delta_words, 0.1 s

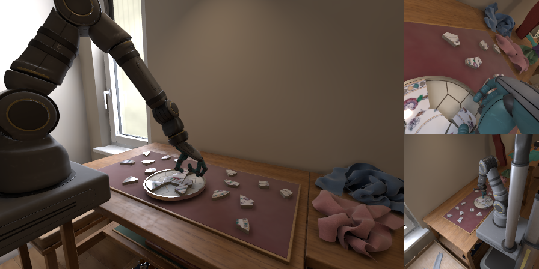R -38 263 569, -18 98 3, 97 18 -19, 26, tips 13 13 91, 13 66 91, 5 36 62. Base. Camera 1096, 0 22 98, 100 -1 0

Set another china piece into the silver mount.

R left 7 down 13 near 12 tipaway 1 ccw 5 tipleft 2 open 1t500501500i500500500m500501499 B500500500
